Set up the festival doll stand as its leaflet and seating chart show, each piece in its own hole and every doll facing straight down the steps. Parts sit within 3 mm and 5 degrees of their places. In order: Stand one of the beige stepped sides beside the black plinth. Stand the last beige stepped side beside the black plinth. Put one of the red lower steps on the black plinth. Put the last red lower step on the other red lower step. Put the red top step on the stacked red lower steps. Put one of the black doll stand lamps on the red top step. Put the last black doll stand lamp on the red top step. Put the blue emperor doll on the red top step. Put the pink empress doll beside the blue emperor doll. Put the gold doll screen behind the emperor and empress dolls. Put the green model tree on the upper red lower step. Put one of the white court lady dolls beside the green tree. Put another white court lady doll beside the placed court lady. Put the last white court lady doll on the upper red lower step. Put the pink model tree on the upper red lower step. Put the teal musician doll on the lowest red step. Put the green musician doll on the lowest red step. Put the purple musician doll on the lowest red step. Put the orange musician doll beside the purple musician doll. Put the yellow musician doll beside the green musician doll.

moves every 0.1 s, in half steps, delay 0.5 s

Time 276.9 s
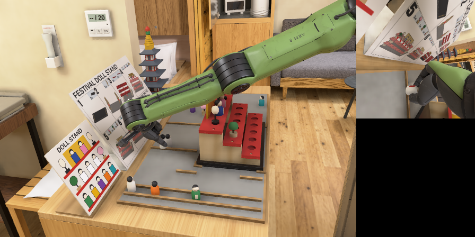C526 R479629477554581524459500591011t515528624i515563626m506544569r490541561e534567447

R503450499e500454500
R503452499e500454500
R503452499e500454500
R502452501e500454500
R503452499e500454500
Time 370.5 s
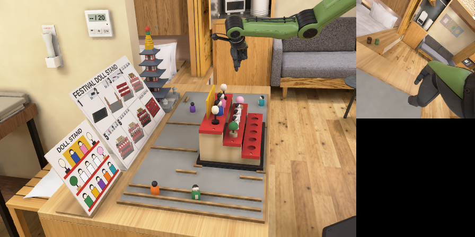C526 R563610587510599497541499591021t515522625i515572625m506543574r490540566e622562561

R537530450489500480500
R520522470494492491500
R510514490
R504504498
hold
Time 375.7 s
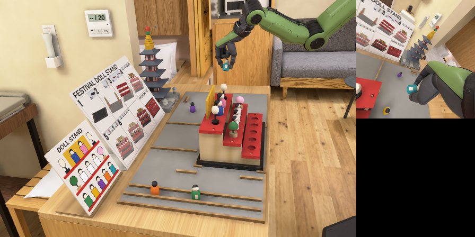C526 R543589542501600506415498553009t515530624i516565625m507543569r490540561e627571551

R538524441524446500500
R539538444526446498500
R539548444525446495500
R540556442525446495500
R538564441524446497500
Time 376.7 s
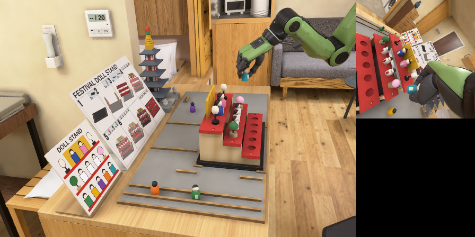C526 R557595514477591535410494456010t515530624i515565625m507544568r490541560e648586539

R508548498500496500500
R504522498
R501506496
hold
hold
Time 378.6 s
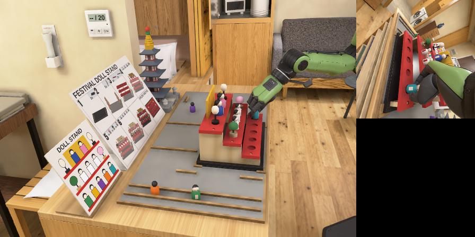C526 R563625507469588535424500435010t515530624i515565625m507544568r490541560e661591535

R500500500498500503500
R500502500498498506500
R502504501
R502508501
R500508500
R498506499
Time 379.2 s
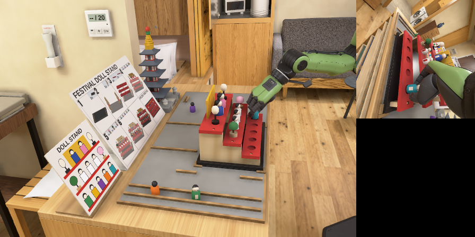C526 R563625507469588535424499435010t515530624i515565625m507544568r490541560e661591535

R498504499
R500502500
hold
hold
hold
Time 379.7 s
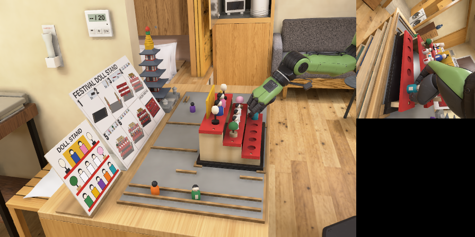C526 R563626507467588534424497435010t515530624i515565625m507544568r490541560e662591535

R500502500502498501500t499502500i500498500
R501504498t500499500i500499500
R501504498502498501500t500498500i500501500
R501500498t500497500i500503500
R502492497t500497500i500504500
R505484493t500497500i500503500m500500501r500500501
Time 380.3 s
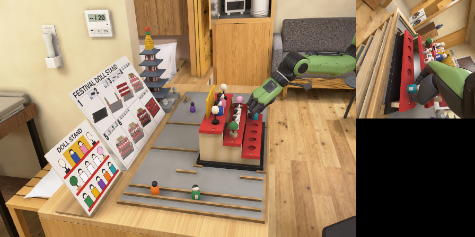C526 R563627507467588534425497434010t515530624i515565625m507544568r490541560e662591535

R511470488498500499500m500500502r500499503
R516460484r500499504
R512470489t500499500m500500502r500499504
R505488496500500500500m500500502
Rm500500502r500500502
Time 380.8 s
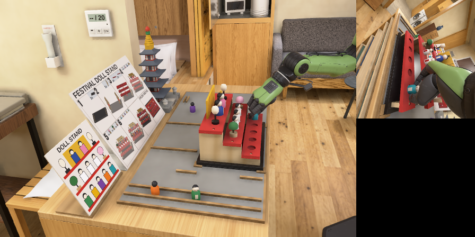C526 R563626506466587535426497433015t515526624i515568625m507544568r490541560e663591535

Rm500500502
hold
Rm499500502
hold
Rm500500501
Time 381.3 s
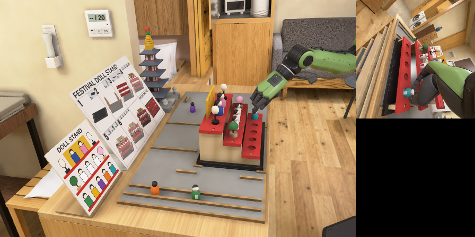C526 R565620504466588534426497433017t515525624i515569625m507544571r490540565e664591534

hold
B502500505
B506500514
B510500526
R498502496 B514500536
B518501546
R498502496 B522501555
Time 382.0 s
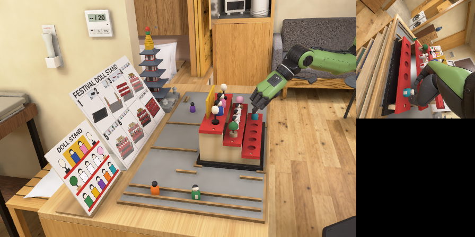C526 R565620504466588533426497433017t515524624i515569625m506544574r490540566e664591534

B526501562
B528502568
R499500497 B530502576
B532502580
B534503582
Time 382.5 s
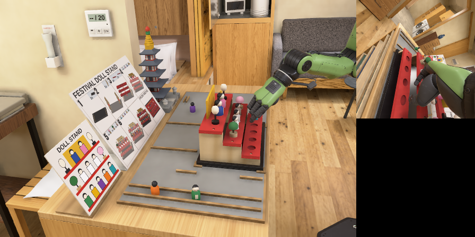C526 R557620481462588528436497423017t515524624i515569625m507544574r490540566e650591524

R502500497500500500500 B535503585
B534503584
R501500498 B534503582
B533503580
B531502576
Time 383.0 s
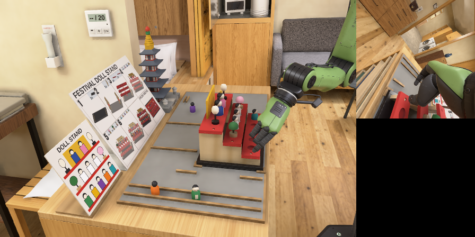C526 R551620433456588517459497409017t515524624i515569625m507544574r490540566e629591500

B529502571
B527502566
B524502559
B521501550
R501498503 B517501541
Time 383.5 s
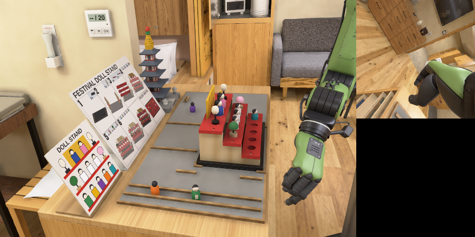C526 R559620382453588503487497401017t515524624i515569625m507544574r490540566e614591469

B513501531
B508501522
R499500504 B504501511
hold
hold
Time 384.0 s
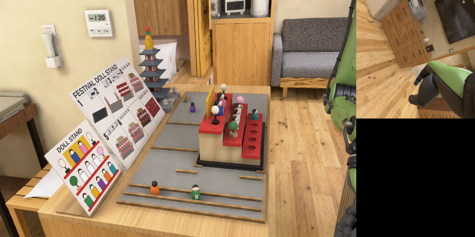C526 R572620351453588495506497400017t515524624i515569625m507544574r490540566e610591448

R501498503
hold
hold
R490496508503508495500t500498500i499502500 B500500500
R478494519508518491500
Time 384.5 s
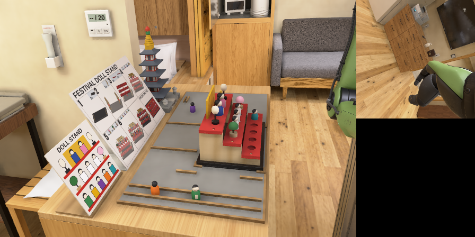C526 R576620343453588492511497401017t515524624i515569625m507544574r490540566e609591441

R457504531515530486500i500502500
R437520542519542484500
R424524550519552484500
R421520555516556487500
R420514559514558490500
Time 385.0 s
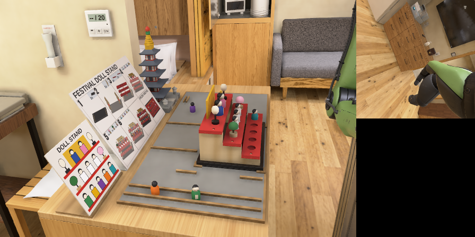C526 R575620345455589495507498400019t515524624i515570625m507544574r490540566e608591441

R422510560513558492500
R424508562512558496500
R423508563510558500500
R421508565508558503500
R419508565507558505500
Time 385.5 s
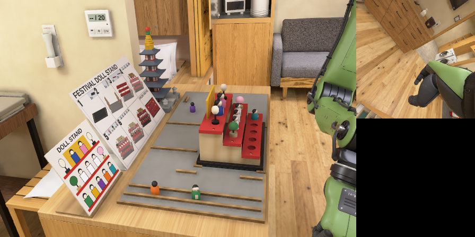C526 R557625360474593526463515408020t515523624i515572625m507544574r490540566e592586440

R419508568505558506500
R421508569505558511500
R420506571504558512500
R419504573503556514500
R419502575503556517500
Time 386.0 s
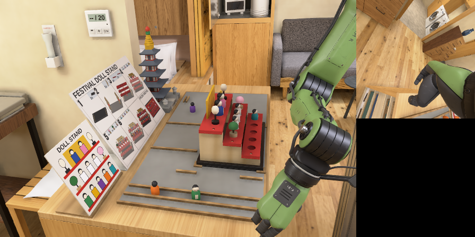C526 R538628376493590543422522441020t515523624i515572625m507544574r490540566e580580442

R421498577502556518500
R425492577501552520500
R433488576501546520500
R454496560501534516500
R472508541500520510500
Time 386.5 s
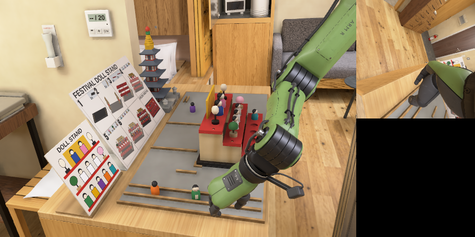C526 R518630395507589545402514488020t515523624i515572625m507544574r490540566e571573443

R488510521499508504500
hold
R502500501
hold
hold
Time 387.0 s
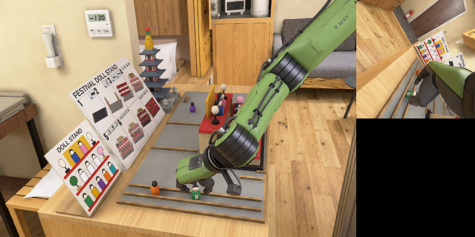C526 R503629411511590542403500524020t515523624i515572625m507544574r490540566e565568443

hold
R499498512503500499500
R500498522506502502500
R502506521
R504518515500500500500
R503534514
R503542517496500499500
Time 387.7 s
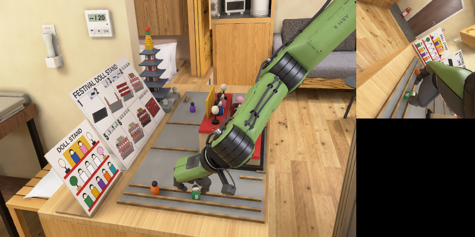C526 R503630412510590542403499525020t515523624i515572625m507544574r490540566e565568444

R503536514
R500520510
R499508504
hold
hold
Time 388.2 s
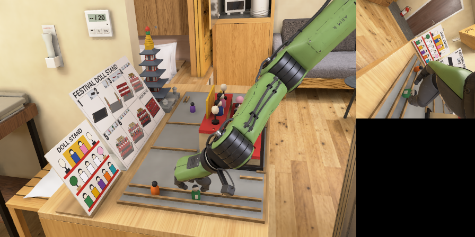C526 R503635417510589544403499525020t515523624i515572625m507544574r490540566e566569446

hold
hold
Rt501505500i500496500
Ri500495500
Rt500505500i500495500
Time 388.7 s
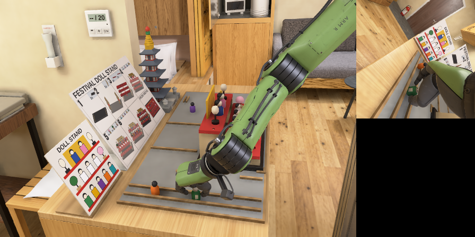C526 R503639418510590542403499525020t515523624i515572625m507544574r490540566e566570447

Rt500505500i500495500
Rt500504500i500495500
Rt500504500i500495500
Rt500503499i500496499r500500499
Rt500504498m500500498r500500497
Rt500507498i501493498m500500497
Ri501494499m500500497r500500497
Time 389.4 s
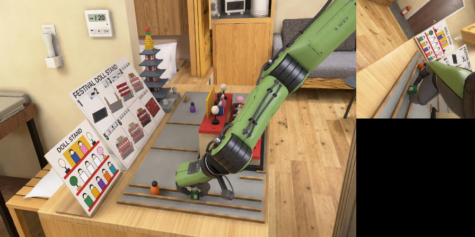C526 R503639418510590542403499525012t515528624i515566626m507544574r490540566e566570447

Rm500500497r500501498
hold
hold
hold
hold
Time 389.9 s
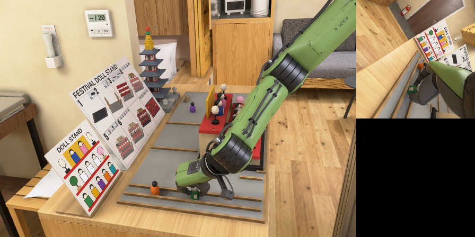C526 R503639419510590542403499525010t515529624i515564626m507544572r490540563e566570447

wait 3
R491474503502496504500
R479442505506492509500
R474410509510488514500
R479392510513484516500
R485380507516482519500
R492376502519480518500
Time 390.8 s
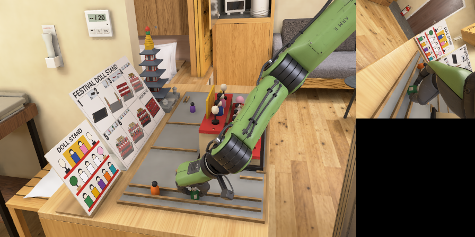C526 R503639419510590542403499525010t515530624i515564626m507544570r490541562e566570447

R502374497520480516500
R510376492520478516500
R524384490520476516500
R534396489521476515500
R535416492519482511500
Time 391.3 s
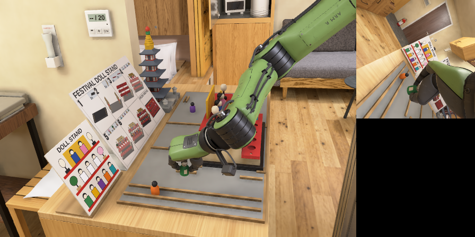C526 R497613421491585552402483511010t515530624i515564626m507544570r490541562e558558459

R529438493514486507500t502506499i501493498m500500499r500500499
R517466497
R506488499503498502500
hold
hold
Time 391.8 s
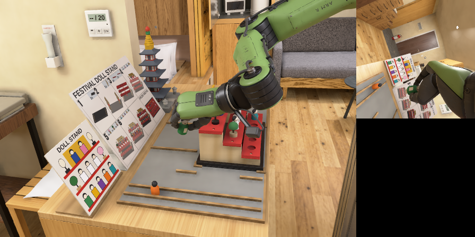C526 R500585419469573561405470489010t515530624i515564626m507544570r490541562e551545465

hold
B495500501
Rt499506499i500495499 B487500504
B477500507
B467500510
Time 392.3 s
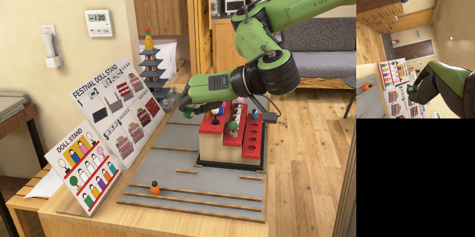C526 R504576418463568563408467481010t516529625i515564626m507544569r490541561e549540465

B458499513
B450499516
B444499516
B438499516
B433499519
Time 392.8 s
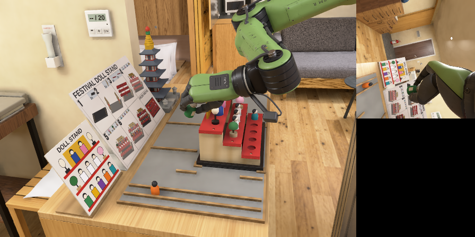C526 R506577422462568563408467480010t515529625i515564626m507544569r490541561e551540472

B429499520
B427498521
B427498521
B428498520
B431499517
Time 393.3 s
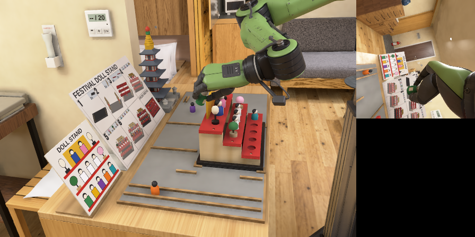C526 R514576440459568561409467475010t515529625i515564626m507544569r490541561e557540493

B434499518
B439499517
B444499516
B452499513
B460499511
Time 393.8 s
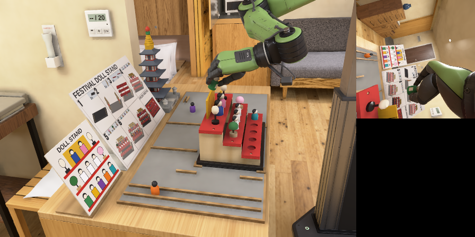C526 R525576465454568557411467468010t515529625i515564626m507544569r490541561e562540521

B469500508
B478500504
B488500503
B496500504
B500500505
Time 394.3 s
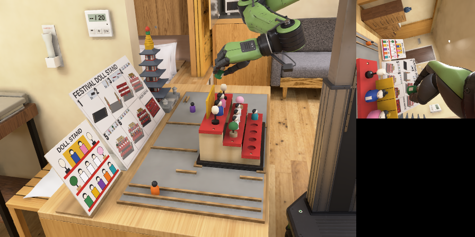C526 R531576485451568555413467463010t515529625i515564626m507544569r490541561e565540541

B501500507
hold
hold
Rt502506499
hold
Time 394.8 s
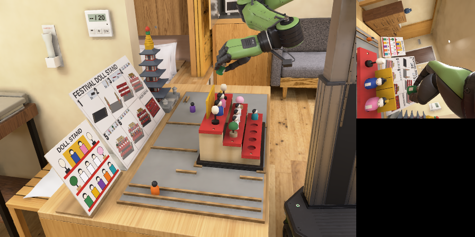C526 R532576491450568554414467461010t515529625i515564626m507544569r490541561e566540546

hold
R512506479499488494500
R525512457495476489500
R541512433491462484500
R552510417491454482500t499506498i501494498
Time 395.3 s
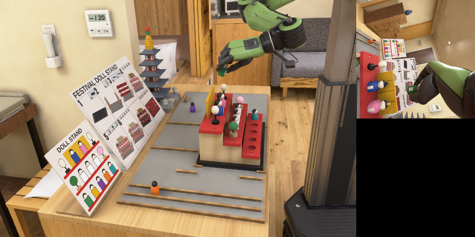C526 R533576489449568553414467460010t515529625i515564626m507544569r490541561e566540545

R557522410492452480500
R553538413490456479500
R534568429494468477500
R517596446500478476500
R505614467506488477500
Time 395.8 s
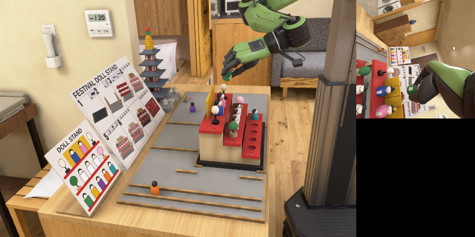C526 R537578480447573543419471449010t516529625i515564626m507544569r490541561e567542544

R501616481508494478500
R506610492508496481500
R513596499507496483500
R512572504505496489500
R508552503503494492500
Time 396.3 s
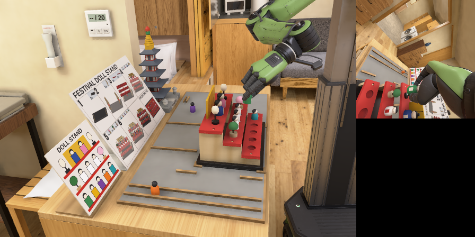C526 R548595459453585523436484425010t515529624i515564625m507544569r490541561e578560541

R503530499
R501514498
hold
hold
hold
